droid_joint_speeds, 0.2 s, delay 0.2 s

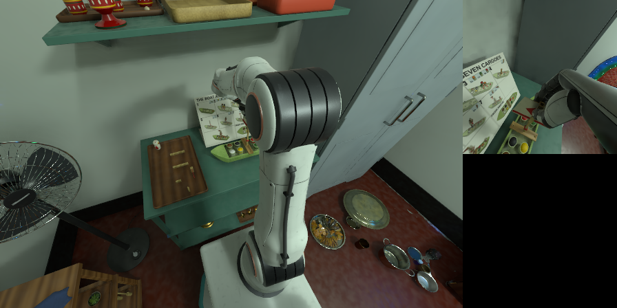R joints 6 12 105 -69 64 98, 644 -202 272, 26 -8 -96, 2 -100 9, 6, tips 21 52 176, 34 78 178, 9 82 178, -14 60 81, -31 59 73. Torso joints 505. Base. Camera 14 129 788, 61 -23 -76, -35 -94 0

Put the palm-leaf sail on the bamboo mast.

[0.00, 0.08, 0.08, -0.06, -0.12, 0.19, 1.00, 0.000, 0.000, 0.000, 0.000, 0.000, 0.000, 0.000, 0.000, 0.000, 0.000, 0.000, 0.000, 0.000, 0.000, 0.000, 0.000, 0.000, 0.000, 0.00]
